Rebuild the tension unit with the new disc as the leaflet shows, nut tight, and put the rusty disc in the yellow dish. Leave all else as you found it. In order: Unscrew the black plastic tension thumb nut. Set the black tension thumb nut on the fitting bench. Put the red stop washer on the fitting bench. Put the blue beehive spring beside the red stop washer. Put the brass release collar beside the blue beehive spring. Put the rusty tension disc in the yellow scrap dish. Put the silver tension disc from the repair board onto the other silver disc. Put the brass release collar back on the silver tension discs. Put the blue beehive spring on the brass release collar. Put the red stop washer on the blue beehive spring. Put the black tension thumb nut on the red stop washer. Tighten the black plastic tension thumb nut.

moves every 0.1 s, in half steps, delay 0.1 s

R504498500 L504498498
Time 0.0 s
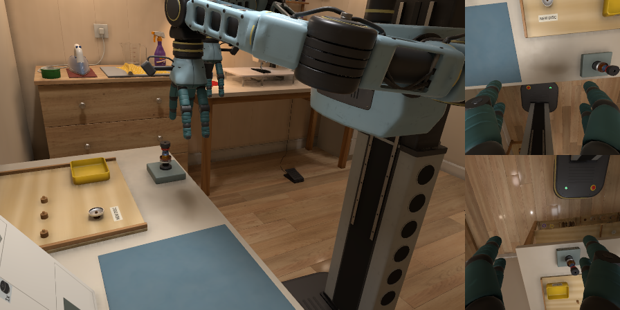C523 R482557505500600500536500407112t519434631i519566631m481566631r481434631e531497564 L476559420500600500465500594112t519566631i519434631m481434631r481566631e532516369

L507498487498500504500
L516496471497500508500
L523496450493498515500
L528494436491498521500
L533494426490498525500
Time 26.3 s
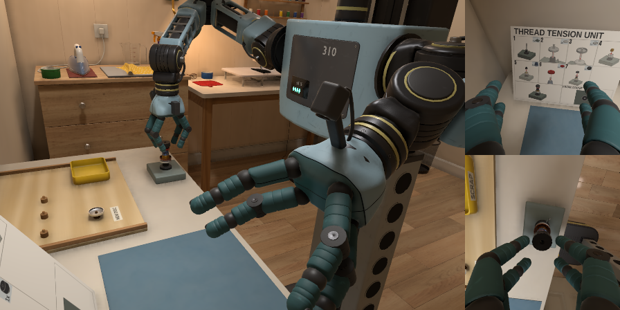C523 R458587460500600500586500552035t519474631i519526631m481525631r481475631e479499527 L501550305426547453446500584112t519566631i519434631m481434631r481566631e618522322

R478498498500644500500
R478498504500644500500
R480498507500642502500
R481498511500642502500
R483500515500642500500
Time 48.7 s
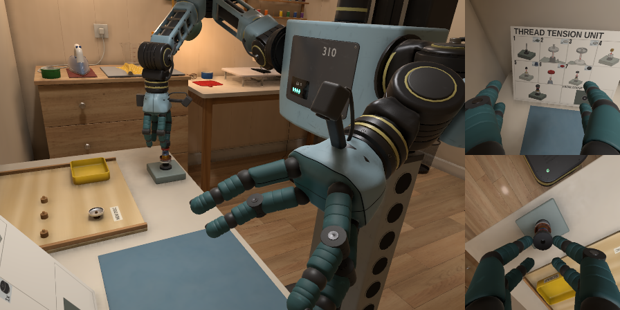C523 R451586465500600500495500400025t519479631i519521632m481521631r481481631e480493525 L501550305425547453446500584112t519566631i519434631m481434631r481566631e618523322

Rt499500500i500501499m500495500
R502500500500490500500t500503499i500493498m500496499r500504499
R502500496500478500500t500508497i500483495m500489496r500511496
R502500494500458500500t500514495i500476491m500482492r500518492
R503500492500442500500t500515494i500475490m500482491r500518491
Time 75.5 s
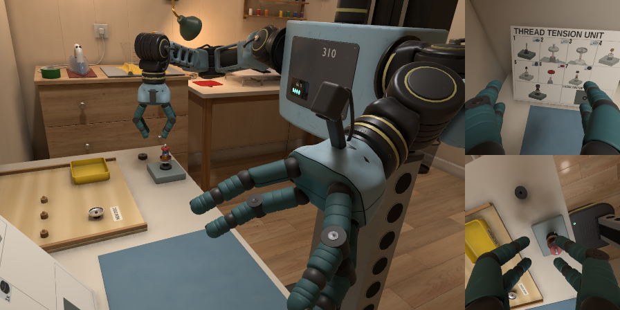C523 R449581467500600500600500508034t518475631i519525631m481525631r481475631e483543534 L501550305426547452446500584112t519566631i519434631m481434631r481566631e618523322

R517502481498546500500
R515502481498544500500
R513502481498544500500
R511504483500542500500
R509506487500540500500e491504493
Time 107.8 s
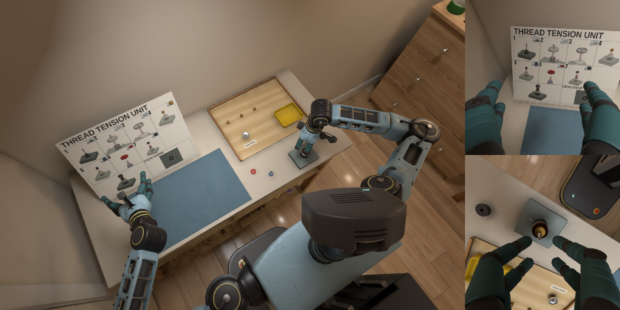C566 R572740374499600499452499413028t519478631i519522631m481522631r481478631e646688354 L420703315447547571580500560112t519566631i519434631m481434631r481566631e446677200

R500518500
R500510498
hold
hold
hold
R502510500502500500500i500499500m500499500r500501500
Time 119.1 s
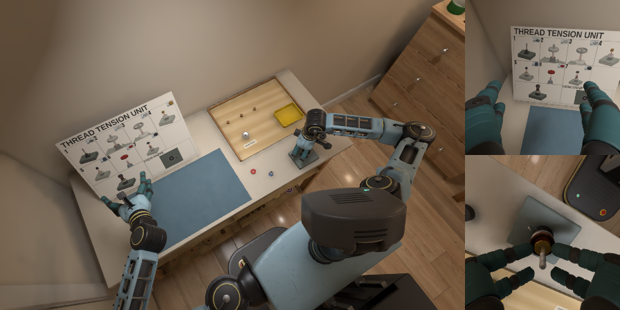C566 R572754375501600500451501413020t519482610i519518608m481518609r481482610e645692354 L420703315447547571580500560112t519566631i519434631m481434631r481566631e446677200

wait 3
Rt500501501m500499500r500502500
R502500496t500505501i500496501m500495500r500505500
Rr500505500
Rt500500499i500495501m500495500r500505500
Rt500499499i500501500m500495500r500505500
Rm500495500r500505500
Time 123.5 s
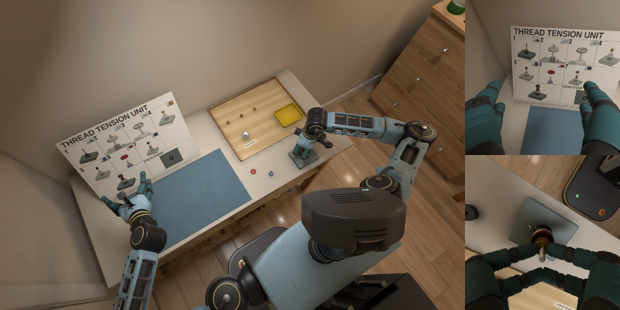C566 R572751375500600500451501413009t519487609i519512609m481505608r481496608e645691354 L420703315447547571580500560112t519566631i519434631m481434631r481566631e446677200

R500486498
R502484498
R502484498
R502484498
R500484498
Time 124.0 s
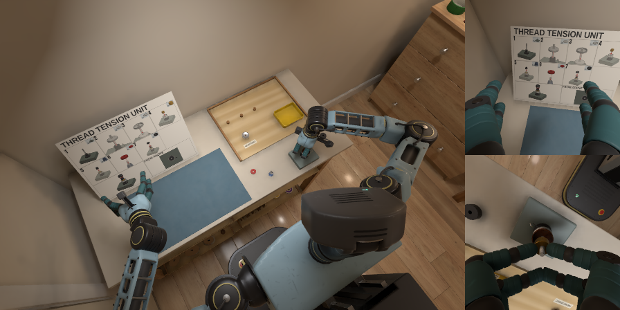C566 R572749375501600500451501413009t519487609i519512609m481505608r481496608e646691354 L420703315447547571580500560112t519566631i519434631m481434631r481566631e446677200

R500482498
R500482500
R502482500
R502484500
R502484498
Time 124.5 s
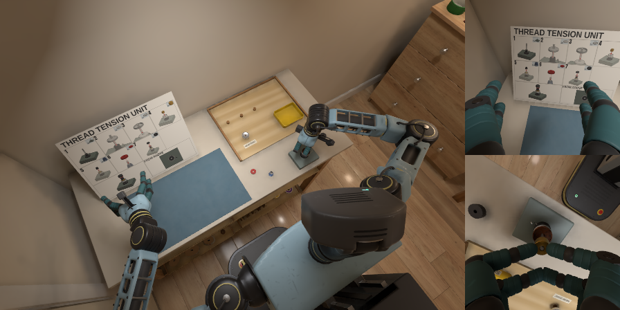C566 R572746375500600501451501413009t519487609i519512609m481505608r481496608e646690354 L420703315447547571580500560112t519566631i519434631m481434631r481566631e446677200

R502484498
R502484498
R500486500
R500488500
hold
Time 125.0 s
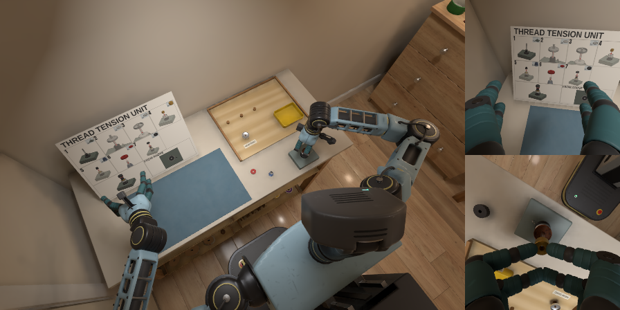C566 R572743375501600501451501413009t519487609i519512609m481505608r481496608e646689354 L420703315447547571580500560112t519566631i519434631m481434631r481566631e446677200

hold
hold
hold
R502492498
R502484498
R502480498
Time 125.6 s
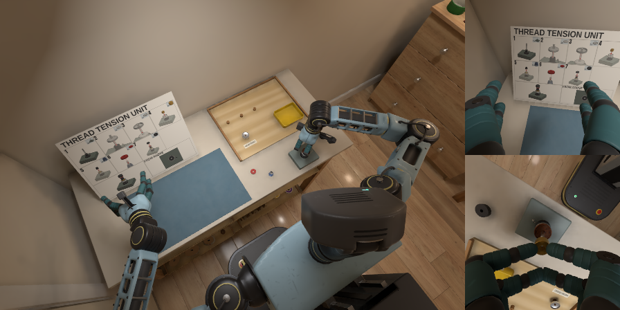C566 R572742375500600500451501413009t519487609i519512609m481505608r481496608e646689354 L420703315447547571580500560112t519566631i519434631m481434631r481566631e446677200

R500482498
R492488496
R482494494
R466498490
R454500486
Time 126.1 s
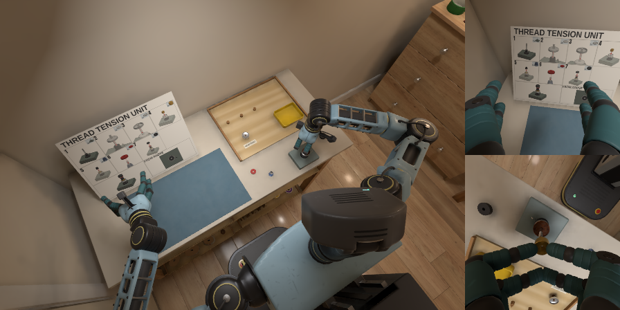C566 R571739375501600501451501413009t519487609i519512609m481505608r481496608e645689355 L421703315447547571580500560112t519566631i519434631m481434631r481566631e446677200

R446502486i500496496r500503498
R444504486500500502500
R444510488
R444518488
R444526492
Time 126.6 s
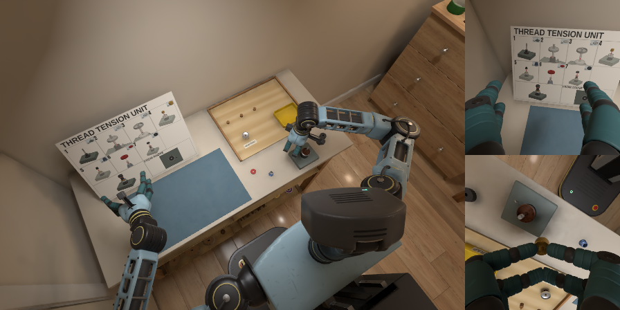C566 R560740372500600500451500413009t519487609i519512608m481505608r481496608e636694360 L420703315447547571580500560112t519566631i519434631m481434631r481566631e446677200

R444534492
R446540494
R452544494
R460546494
R468544496
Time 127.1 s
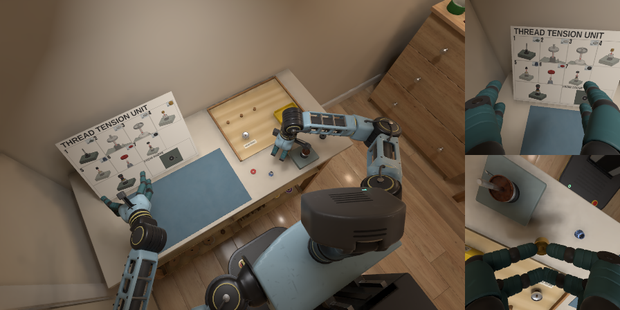C566 R550747371500600500451500413009t519487609i519512607m481505608r481496608e626700363 L420703315447547571580500560112t519566631i519434631m481434631r481566631e446677200

R476544496
R482544498
R488544498
R490542498
R492536498i500497499
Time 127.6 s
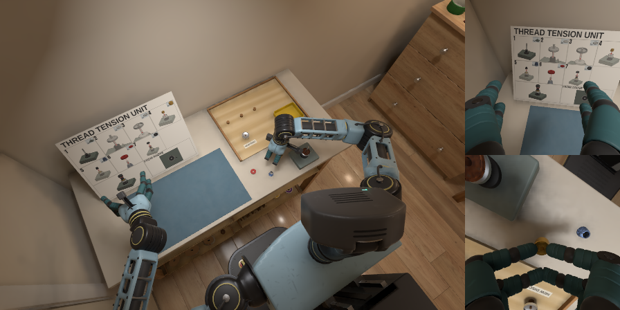C566 R545756371500600500451500413009t519487609i519512607m481505608r481496608e621705363 L420703315447547571580500560112t519566631i519434631m481434631r481566631e446677200

R496534498
R498528498
R500524498
hold
R500508498
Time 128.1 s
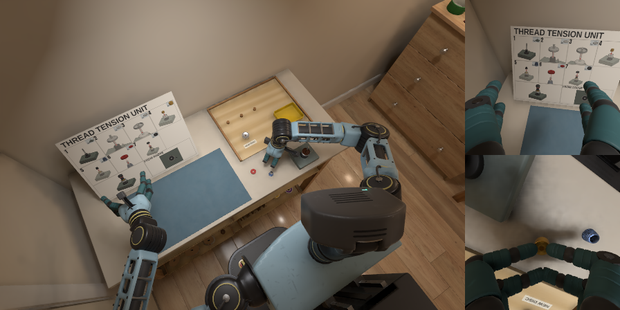C566 R544762371500600500451500413009t519487609i519512608m481505608r481496608e620707362 L420703315447547571580500560112t519566631i519434631m481434631r481566631e446677200

hold
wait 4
R502502500
R502504500
R502506500
R502506498
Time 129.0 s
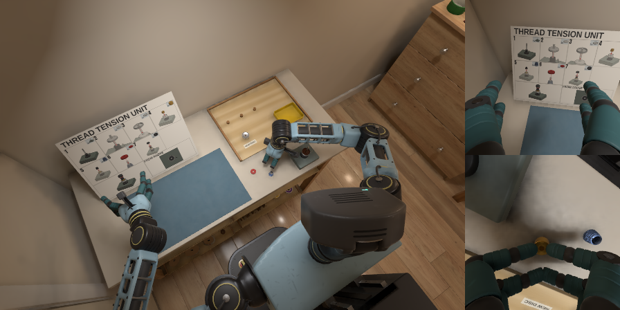C566 R544763371500600500451500413009t519487609i519512608m481505608r481496608e620708362 L420703315447547571580500560112t519566631i519434631m481434631r481566631e446677200

hold
R502504498
R502504498
R502504500
R500504500
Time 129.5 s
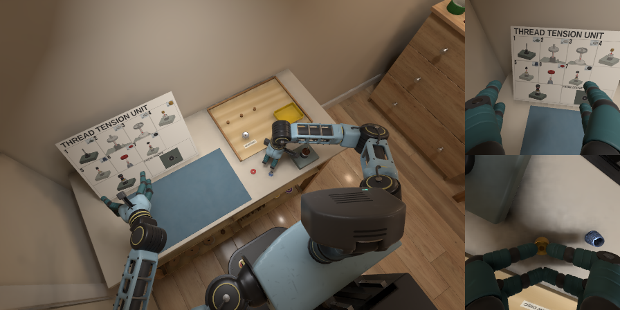C566 R544765370500600500451500413009t519487609i519512608m481505608r481496608e620708362 L420703315447547571580500560112t519566631i519434631m481434631r481566631e446677200

R500504498
R500506498
R502506498
R502506498
hold
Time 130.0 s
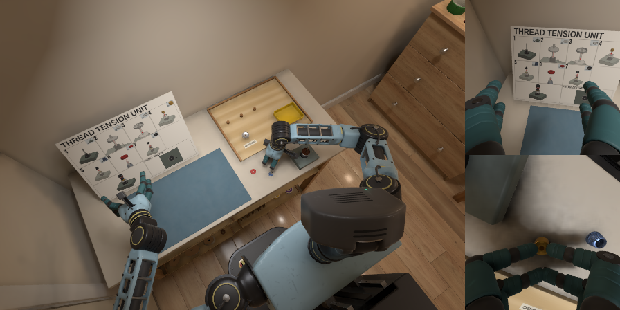C566 R544766370500600500451500413009t519487609i519512608m481505608r481496608e620708362 L420703315447547571580500560112t519566631i519434631m481434631r481566631e446677200

R502504500
R500504500
R500506500
R502506500
R502498500
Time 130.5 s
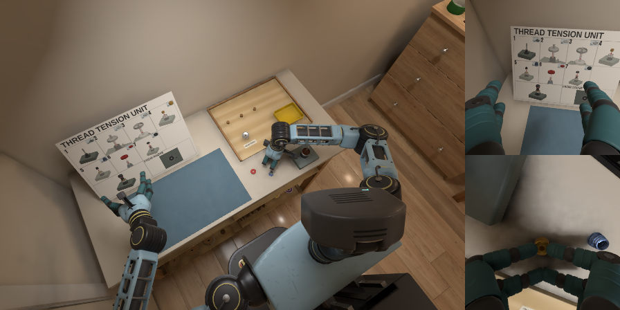C566 R544767370500600500451500413009t519487609i519512608m481505608r481496608e620709362 L420703315447547571580500560112t519566631i519434631m481434631r481566631e446677200

hold
hold
hold
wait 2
Ri500498498m500498499r500502499
Rt500501500i500499500m500499500r500501500
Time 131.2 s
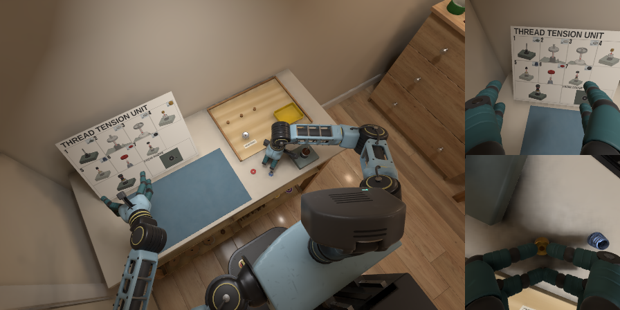C566 R544766370500600500451500413009t519487609i519512608m481505608r481496608e620709362 L420703315447547571580500560112t519566631i519434631m481434631r481566631e446677200

Rt500498500i500502500m500502500r500498500
Rt500496500i500504500m500504500r500496500
Rt500493500i500507500m500509500r500491500
Rt500492500i500508500m500515500r500485500
Rt500495500r500487500
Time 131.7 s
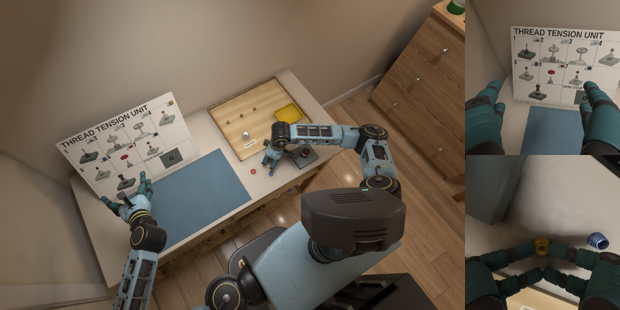C566 R544766370500600500451500413016t519483609i519516608m481509609r481492608e620709362 L420703315447547571580500560112t519566631i519434631m481434631r481566631e446677200

Rr500491500
Ri500502501
hold
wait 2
R502492500t500496501i500504501m500504501r500496501
R502484500
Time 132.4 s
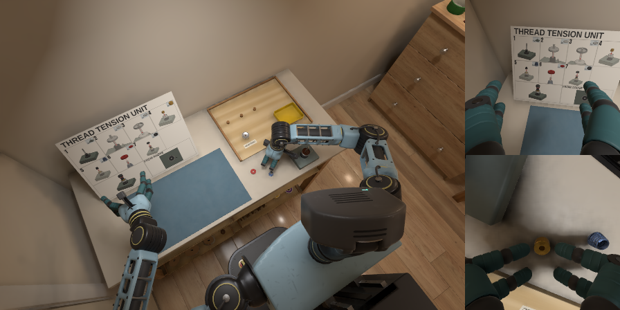C566 R544766370500600500451500413028t519478609i519522609m481522609r481478609e620709362 L420703315447547571580500560112t519566631i519434631m481434631r481566631e446677200

R502474498t500497501
R502464498r500498501
R502454496
R504446498
R510438498
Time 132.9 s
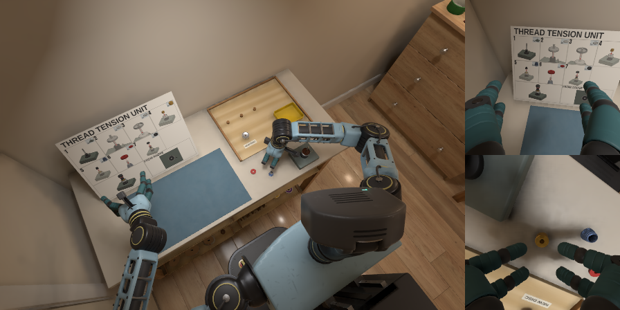C566 R544760370500600500451500413035t519474610i519526610m481525610r481474610e620707362 L420703315447547571580500560112t519566631i519434631m481434631r481566631e446677200

R518432500
R528430502
R536434502
R546444504
R558454506
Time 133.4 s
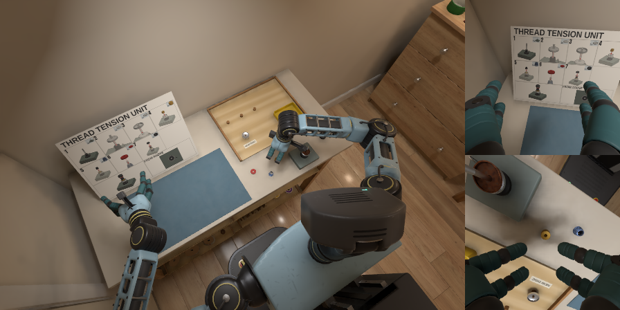C566 R548748371499600501451500413035t519474610i519526610m481525610r481474610e623703363 L420703315447547571580500560112t519566631i519434631m481434631r481566631e446677200

R572464510
R582470512
R588476514
R586482514
R578498514
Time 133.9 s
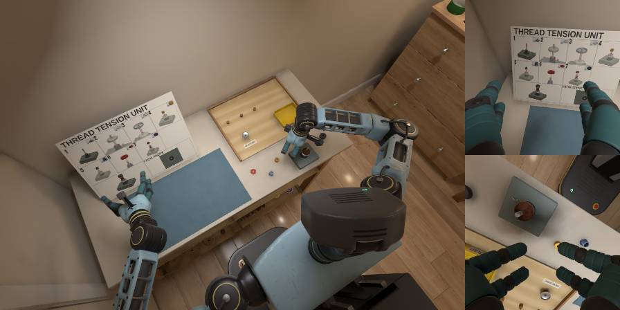C566 R562741373499600501451500413035t519474610i519526610m481525610r481474610e636696360 L420703315447547571580500560112t519566631i519434631m481434631r481566631e446677200

R568514514
R546530510
R528540506
R512546502
R506546498
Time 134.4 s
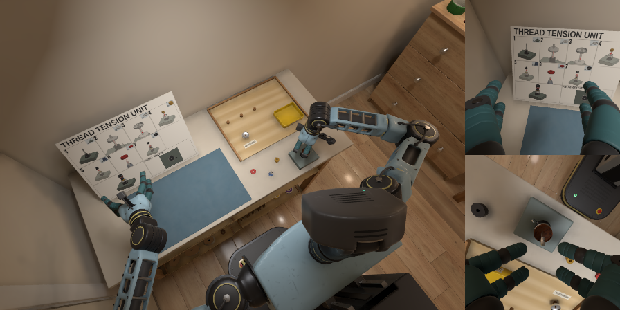C566 R572745375500600500451500413035t519474610i519526610m481525610r481474610e646690354 L421703315447547571580500560112t519566631i519434631m481434631r481566631e446677200

R502540498
R500532496
R500520498
hold
hold
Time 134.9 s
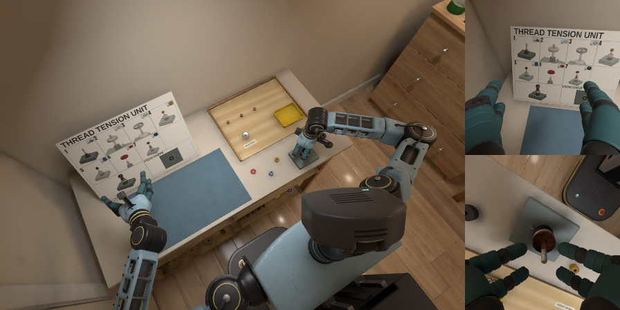C566 R572752375500600500451500413035t519474610i519526610m481525610r481474610e646692353 L420703315447547571580500560112t519566631i519434631m481434631r481566631e446677200

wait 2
R502500498
R500504498
R500510498
R500514496
R500516496
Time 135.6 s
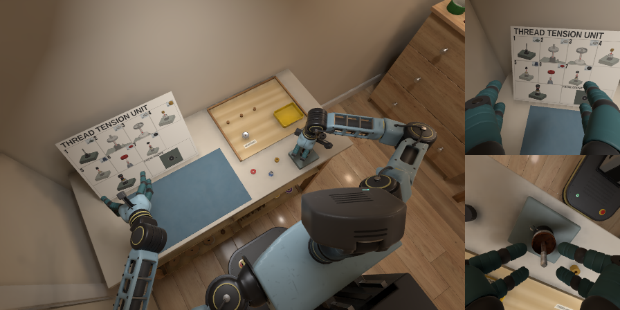C566 R572753375500600500451500413035t519474610i519526610m481525610r481474610e646692353 L420703315447547571580500560112t519566631i519434631m481434631r481566631e446677200

R500516496
R498516496
hold
hold
R500502498
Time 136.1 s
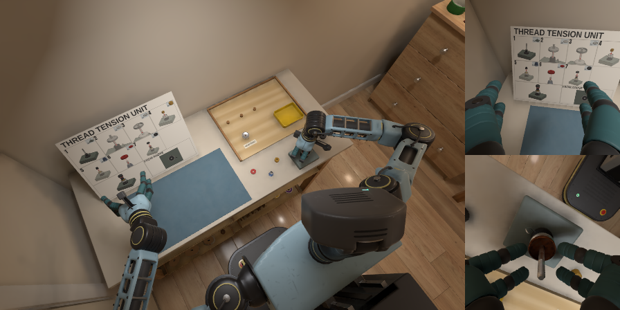C566 R572756375500600500451500413035t519474610i519526610m481525610r481474610e645693353 L420703315447547571580500560112t519566631i519434631m481434631r481566631e446677200

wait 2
Rt500504499i500496499m500496499r500504499
hold
Rt500504499m500496499
Rt500500499i500494500m500495500r500506500
Rt500501500i500499500m500497500r500503500
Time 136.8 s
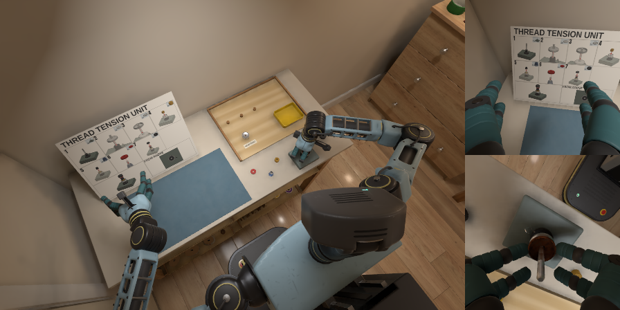C566 R572757375500600500451500413029t519477609i519523610m481522609r481477609e645693353 L420703315447547571580500560112t519566631i519434631m481434631r481566631e446677200

Rt500502499i500497498m500498499r500502498
Rt500505498i500495496m500497497r500503497
hold
Rt500505498m500497498r500503498
hold
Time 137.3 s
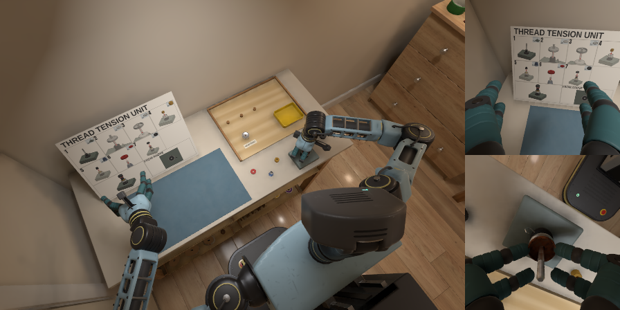C566 R572757375500600500451500413027t519478609i519521609m481517607r481483607e645693353 L420703315447547571580500560112t519566631i519434631m481434631r481566631e446677200

Ri500495498m500499500r500501500
hold
R502496498
R502492498
R500488498
R500486498
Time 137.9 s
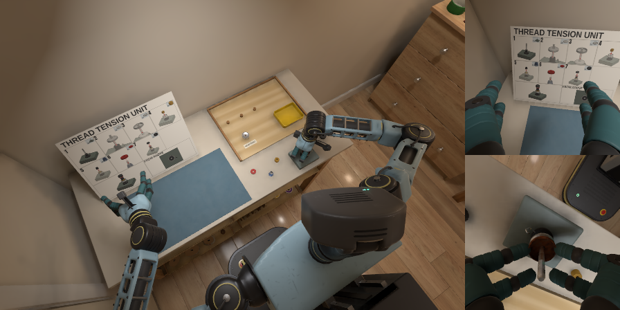C566 R572756375500600500451500413027t519479609i519522609m481516606r481484607e645693353 L420703315447547571580500560112t519566631i519434631m481434631r481566631e446677200

R500484498
R502484498
hold
hold
hold
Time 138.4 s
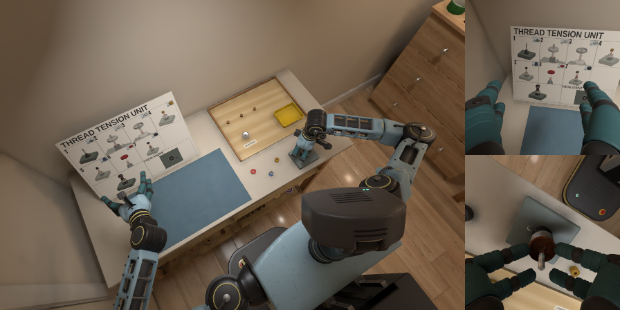C566 R572754375500600500451500413027t519479609i519521609m481516606r481484607e646692353 L420703315447547571580500560112t519566631i519434631m481434631r481566631e446677200

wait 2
R502494498
R502490498
R502486498
R502484498
R502484498
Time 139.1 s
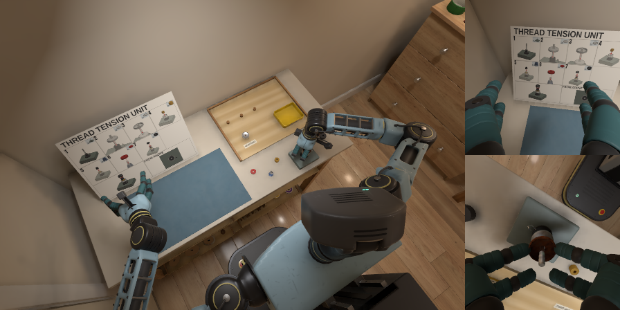C566 R572753375500600500451500413027t519479609i519522609m481516606r481484607e646692353 L420703315447547571580500560112t519566631i519434631m481434631r481566631e446677200

R502482498
R502482498
R502482498
R500484498
R500484498
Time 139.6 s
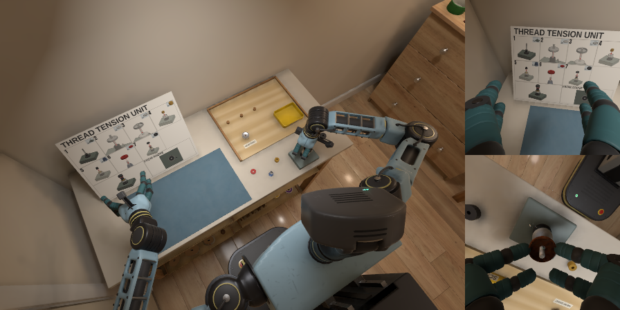C566 R572749375500600500451500413027t519479609i519522609m481516606r481484607e646691353 L420703315447547571580500560112t519566631i519434631m481434631r481566631e446677200

R500484496
R502482496
R502482496
R502482496
R502482496
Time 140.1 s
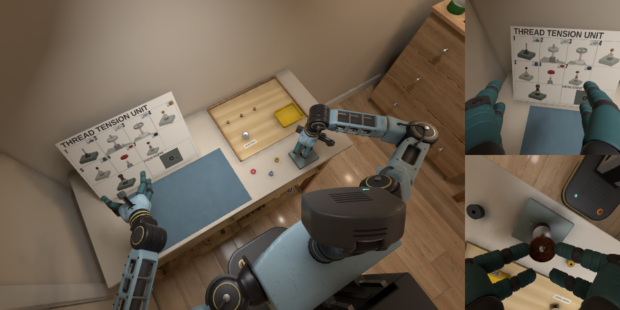C566 R572747375500600500452500413027t519479609i519521609m481516606r481484607e646690354 L420703315447547571580500560112t519566631i519434631m481434631r481566631e446677200

R502482498
R500482500
R500484500
R500486500
R502488500
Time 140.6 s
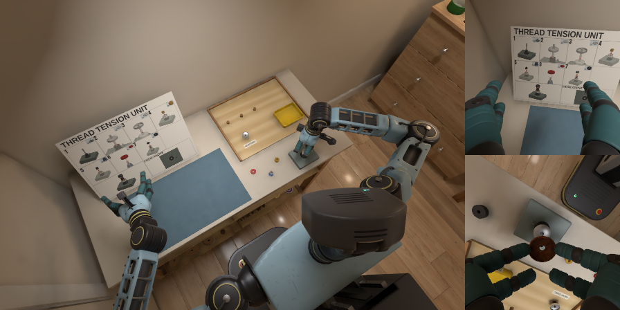C566 R572743374500600500451500413027t519479609i519522609m481516606r481484607e646690354 L420703315447547571580500560112t519566631i519434631m481434631r481566631e446677200

hold
hold
hold
hold
R498498504500502500500
R498494510500506500500i500494496
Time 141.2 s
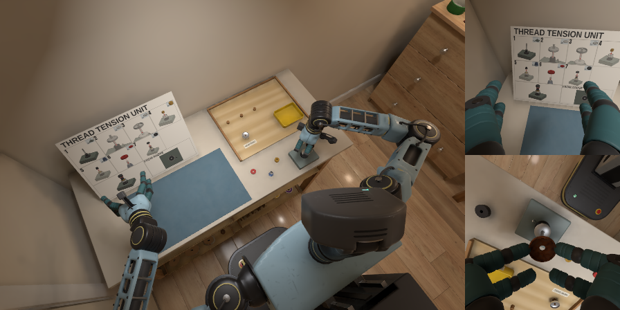C566 R572742375500600500451500413027t519479609i519522609m481516606r481484607e646689354 L420703315447547571580500560112t519566631i519434631m481434631r481566631e446677200

R496492520500510500500
R494492528500512500500
R492492536500514500500
R490494542500514500500
R490498548502514500500
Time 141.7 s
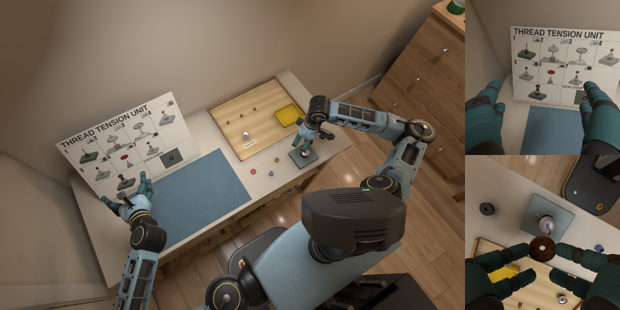C566 R571741379500600500446500416026t519479609i519521609m481516606r481484607e644691355 L420703315447547571580500560112t519566631i519434631m481434631r481566631e446677200

R490500552502514500500
R488504560502516500500
R486504566500516500500
R486506572500516500500
R486508574502516500500
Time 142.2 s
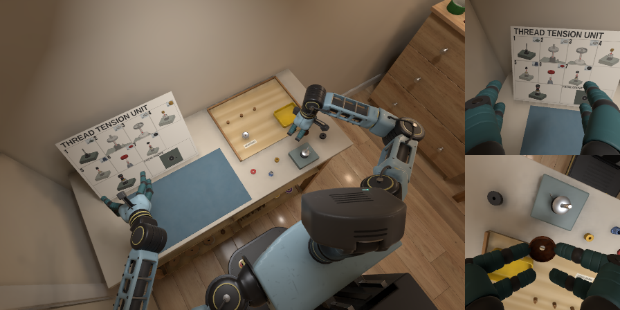C566 R569741391500600499437500422026t519479609i519521609m481516606r481484607e638694359 L420703315447547571580500560112t519566631i519434631m481434631r481566631e446677200

R488512574502516500500e460506522
R490514574502518500500
R492514572502518500500
R490514568502518500500
R492516562504516500500
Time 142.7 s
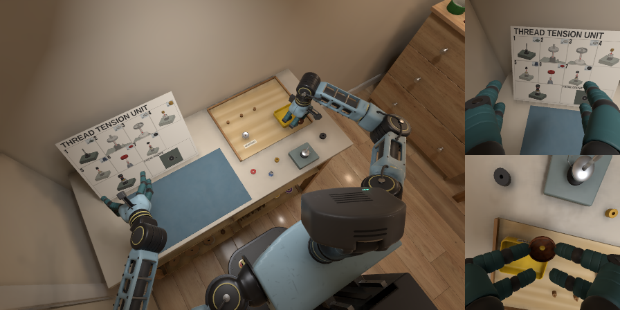C566 R566744405500600499429499430026t519479609i519521609m481516606r481484607e630696363 L420703315447547571580500560112t519566631i519434631m481434631r481566631e446677200

R492520556504516500500
R496526550502516500500
R496532544502516500500
R496536538502516500500
R496538532502514502500
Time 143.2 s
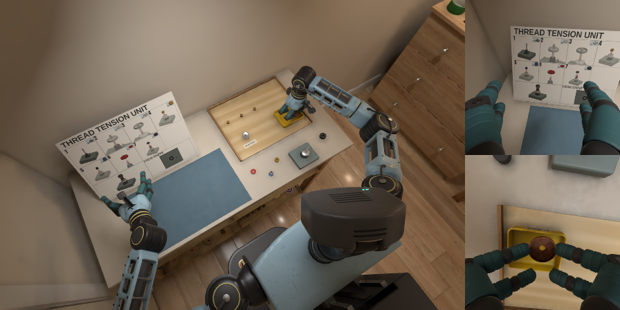C566 R565748416500600499422500438026t519479609i519521609m481516606r481484607e623697366 L420703315447547571580500560112t519566631i519434631m481434631r481566631e446677200

R498536528502514500500
R498534524502514500500
R500530518502514500500
R500526514502512500500
hold
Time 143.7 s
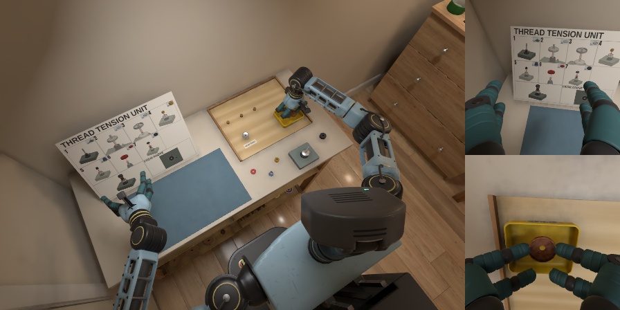C566 R564755421500600500416500445026t519479609i519521609m481516606r481484607e618699366 L420703315447547571580500560112t519566631i519434631m481434631r481566631e446677200

R500508504
hold
hold
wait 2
R500504498
R500510498
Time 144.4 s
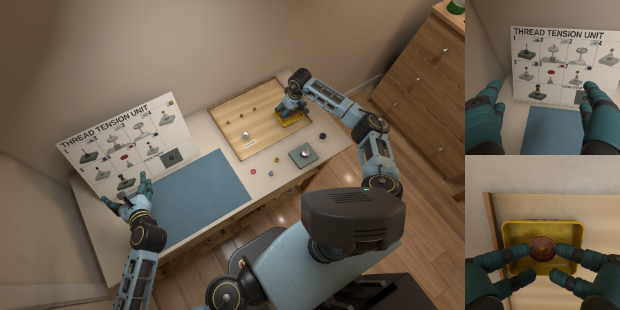C566 R564757422500600500415500447026t519479609i519521609m481516606r481484607e617700366 L420703315447547571580500560112t519566631i519434631m481434631r481566631e446677200

R500514498
R500514500
R502514500
R502514500
R502514500
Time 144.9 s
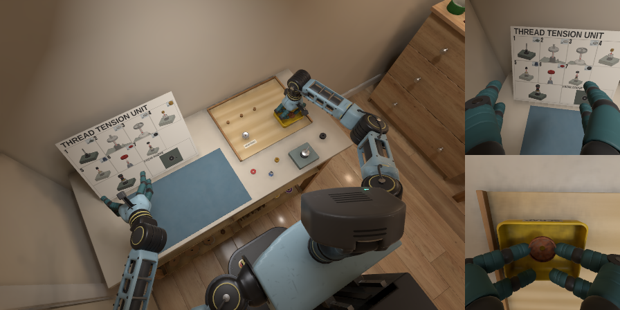C566 R563760422500600500415500447026t519479609i519521609m481516606r481484607e616701366 L420703315447547571580500560112t519566631i519434631m481434631r481566631e446677200

R500512500
R500510500
hold
R502504498
R502502498
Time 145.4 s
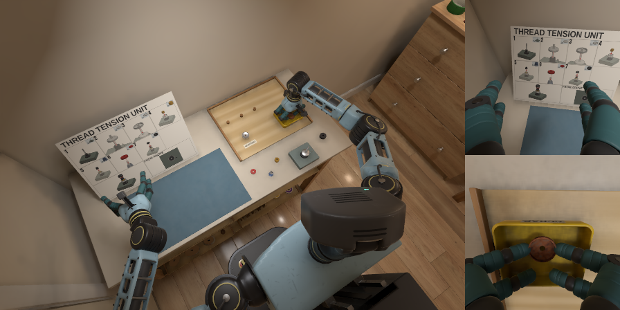C566 R563762422500600500415500447026t519479609i519521609m481516606r481484607e615702366 L420703315447547571580500560112t519566631i519434631m481434631r481566631e446677200

Ri500494498
hold
hold
Rt500502499i500497499
Rt500499500i500500499
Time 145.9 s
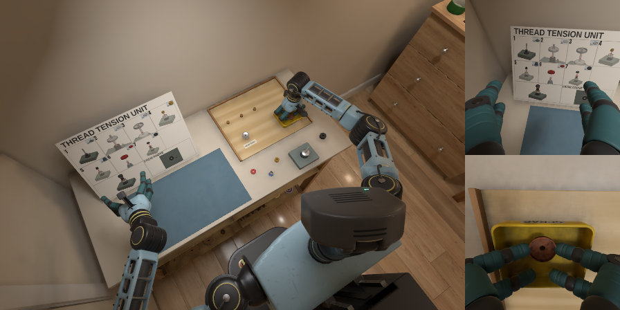C566 R563762422500600500415500447027t519479609i519522609m481516606r481484607e616702366 L420703315447547571580500560112t519566631i519434631m481434631r481566631e446677200

Rt500498500i500502499m500502500r500498500
Rt500496501i500503500m500505500r500495500
Ri500503501m500505500r500495500
Rm500505501r500495501
Ri500501500m500504502r500496502
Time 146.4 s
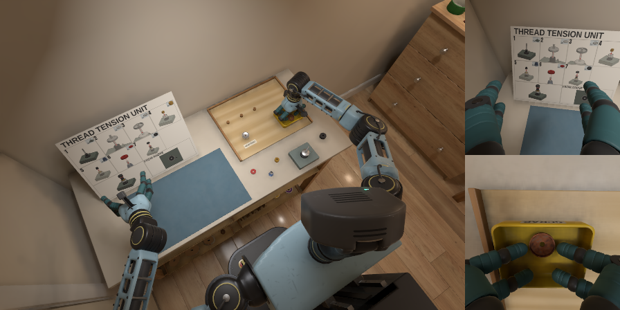C566 R563762422500600500415500447034t519475610i519525610m481520607r481480607e616702366 L420703315447547571580500560112t519566631i519434631m481434631r481566631e446677200

Rm500504503r500496503
Rm500503502r500497502
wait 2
R500490500i500501501m500502501r500498501
R500482500
R500472500r500499501
